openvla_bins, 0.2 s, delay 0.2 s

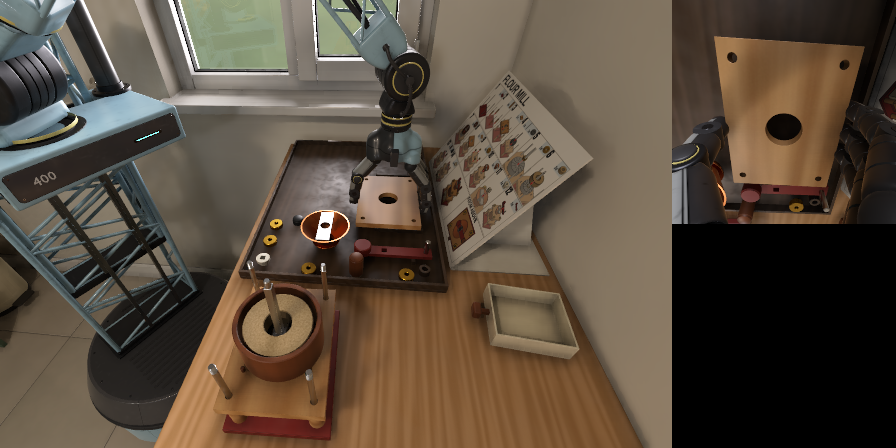R 123 -64 758, 3 75 66, 99 6 -10, 134, tips 0 -79 177, 30 78 179, 0 78 179, -30 77 178. Camera 1364, -3 -75 -66

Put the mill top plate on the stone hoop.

128 128 128 128 128 128 200 128 128 128 128 128 128 128 128 128 128 128 128
